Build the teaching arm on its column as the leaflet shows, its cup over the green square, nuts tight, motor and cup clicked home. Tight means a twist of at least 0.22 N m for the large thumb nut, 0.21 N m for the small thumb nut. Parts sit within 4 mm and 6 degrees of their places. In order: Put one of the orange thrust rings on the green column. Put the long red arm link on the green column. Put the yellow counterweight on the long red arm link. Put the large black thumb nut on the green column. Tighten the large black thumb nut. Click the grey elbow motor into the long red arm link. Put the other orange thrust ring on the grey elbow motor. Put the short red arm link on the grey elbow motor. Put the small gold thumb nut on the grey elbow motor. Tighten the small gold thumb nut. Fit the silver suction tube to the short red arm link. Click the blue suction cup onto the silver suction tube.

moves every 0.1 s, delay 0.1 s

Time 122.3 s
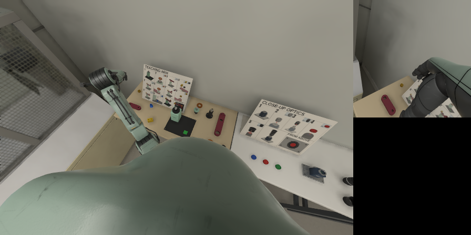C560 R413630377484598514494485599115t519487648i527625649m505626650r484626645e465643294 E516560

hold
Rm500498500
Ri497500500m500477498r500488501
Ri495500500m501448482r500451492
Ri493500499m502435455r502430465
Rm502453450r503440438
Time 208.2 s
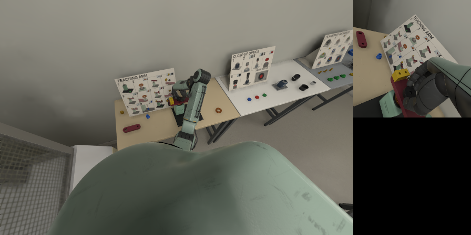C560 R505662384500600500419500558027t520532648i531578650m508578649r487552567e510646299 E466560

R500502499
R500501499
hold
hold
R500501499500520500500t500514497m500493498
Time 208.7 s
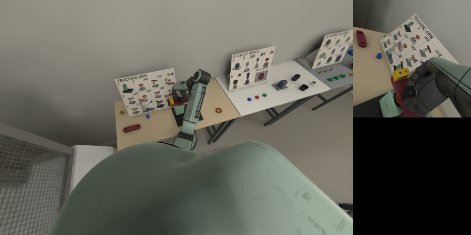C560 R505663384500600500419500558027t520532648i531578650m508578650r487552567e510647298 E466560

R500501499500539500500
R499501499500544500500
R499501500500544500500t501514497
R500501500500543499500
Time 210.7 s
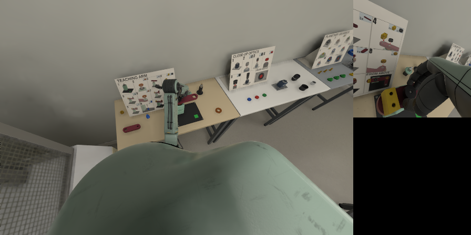C560 R505663384501600499543501590034t519529649i531582650m508582650r487552567e493655285 E466560

R501499500501458501500t500501500r500498504
R501499500501459501500r500497507
R500499501501459501500t500501500i500498500m500499500r500498509
R500499501500458501500t500503500i500495500m500496500r500499509
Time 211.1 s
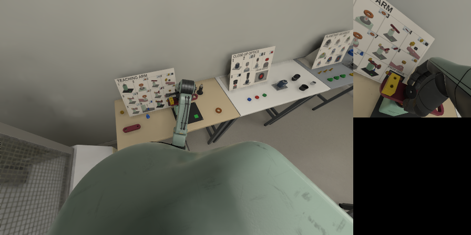C560 R505663384501600500481501598036t519528649i531583650m508584650r487549572e500655285 E466560

R500499501500456501500t500505500i500494500m500495500
R500498501501462501500m500495500
R501498500501481501500t500501500m500500499
R500498500500503501500t500504499i499496499m500498499r500500499
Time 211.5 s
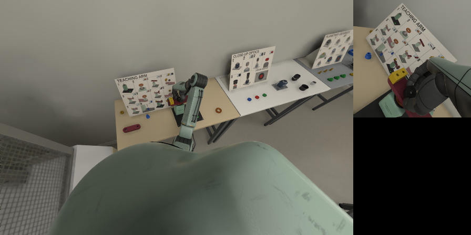C560 R505663384501600500431500573029t520531649i531579651m508580650r487549580e507650294 E466560

R499499499500524500500t500510498i499493498m500495498r500500496
R500499499500538500500
R500499500501542500500t502511497m500495498r500500496
R500499500501542500500t502511497i499493498m499494498r500500497
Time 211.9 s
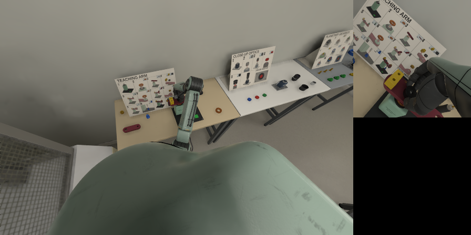C560 R505663384500600499465501594027t519532649i531578650m508580650r487549576e504653289 E466560

R500499500501542499500t503513497i498492498m499493498r500500497
R500499500500542499500t502513497r500500497
R500499500500542499500r500501497
R500499500500542499500r500501497
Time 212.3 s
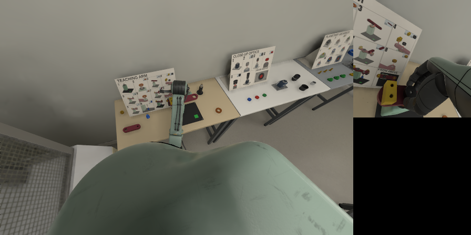C560 R505663384499600500528501596027t519532648i531578650m508579650r487549572e497656284 E466560

R500499499500542499500
R500499499500543499500r500501497
R500499500499544499500
R500498500499534499500t500506499i499496499m500497499r500500499
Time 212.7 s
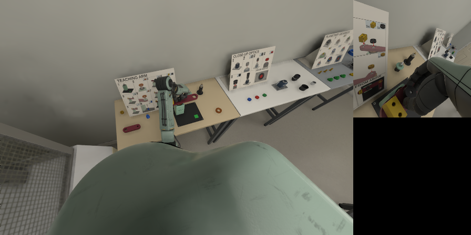C560 R505663384500600500581500558027t520532648i531578650m508579650r487550569e490653289 E466560

R500498499500516500500t499500500i500501500m500501500r500499502
R500499499500493500500t500499500
R501499499500470500500i500501500m500501500
R501499499500458500500t500499500i500501500m500501500
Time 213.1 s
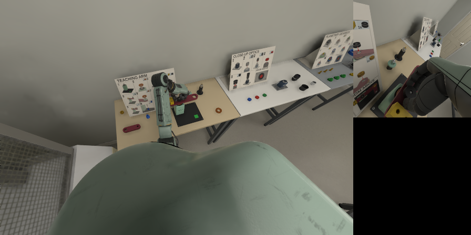C560 R505663384500600500587500550030t520531649i531580651m507580650r487550570e487651293 E466560

R500499499500456500500t500499500i500501500m500502500
R500500500500457500500t500497500i500502500m500503500
R500500500501458501500t500498500
R500500500501458501500t500499500
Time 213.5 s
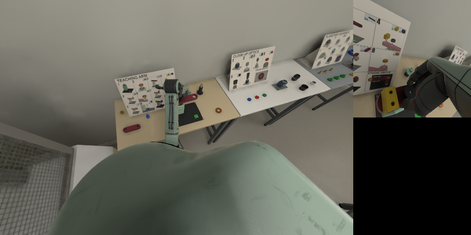C560 R505663384501600499538501592034t520529649i531582651m508583650r487550570e493655285 E466560

R500500500501458501500t500501500i500502499r500499504
R500499500500459501500r500499507
R500500500500459501500t500502500i500496499m501498500r500499509
R500500501500457501500t500505500i500495500m501495500
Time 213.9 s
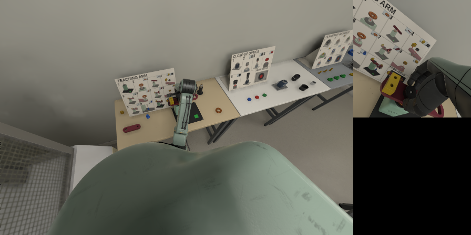C560 R505663384501600499476501597035t520529649i531584650m508583650r487548575e501655286 E466560

R501499500500456501500
R501499500501468501500t500501500i500497500m500499500
Rt500505499m500497499r500500499
R500499500500510501500t499511497i499496498m499495497r500500496
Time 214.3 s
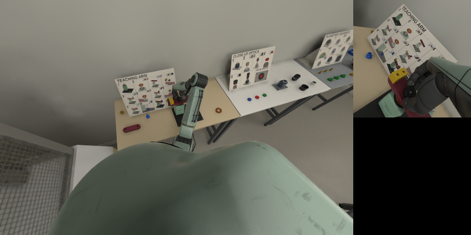C560 R505663384501600501431500572030t521531649i531580650m508581650r487548580e507650294 E466560

R499499500500530501500t499513497i499495499m499494498
R499499500500540500500t500510497m500495498r500500496
R500499500500542500500t502511497i499495499r500500497
R500499500500542500500t502512497i499494498m500494498r500500497
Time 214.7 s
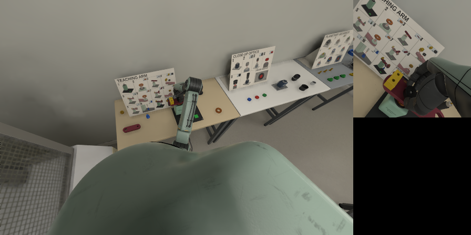C560 R505663384500600499470501595028t519533648i531579650m508580650r487548575e504653289 E466560

R500499500501542499500t502513497r500500497
R500499500501542499500r500501497
R500499500500542499500r500501497
R500499500500542499500
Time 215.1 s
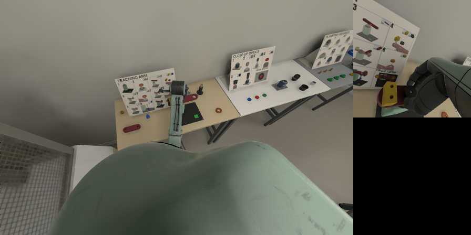C560 R505663384499600500533500594027t519533648i531579650m508580650r487549571e496656284 E466560

R500499500500542499500r500501497
R500499500499543499500
R501499500499543500500t501510498i499495499m500495499
R501498500500529499500t500504499i500498499m500498499r500500501
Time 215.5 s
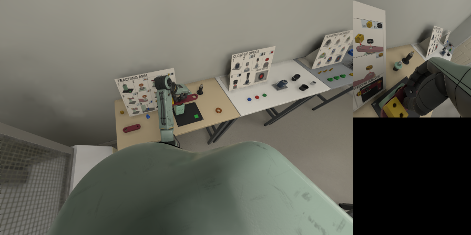C560 R505663384500600500584500554027t519533648i531579650m508580650r487550568e489653290 E466560

R501498500500511499500t500499500i500501500m500501500r500499502
hold
R500499499500500500500i500501500m500501500
Rt500500499i500501500m500502500
